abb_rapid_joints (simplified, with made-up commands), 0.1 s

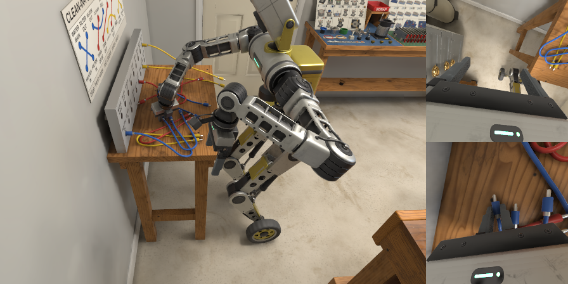R joints 74 14 -91 81 57 -99 131, 495 -91 796, 19 -36 -91, -90 -44 0, 16. L joints 116 91 -93 124 -83 100 -146, 337 380 1012, 20 0 -98, 0 -100 0, 110. Torso joints 355. Base. Camera 442 920 1590, -14 -71 -69, -99 15 4
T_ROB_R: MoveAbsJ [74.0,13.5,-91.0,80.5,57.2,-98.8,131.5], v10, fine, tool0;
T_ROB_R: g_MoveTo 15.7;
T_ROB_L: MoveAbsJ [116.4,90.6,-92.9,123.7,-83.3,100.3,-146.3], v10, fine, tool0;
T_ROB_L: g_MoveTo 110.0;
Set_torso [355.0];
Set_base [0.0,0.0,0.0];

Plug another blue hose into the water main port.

T_ROB_R: g_MoveTo 0.2;
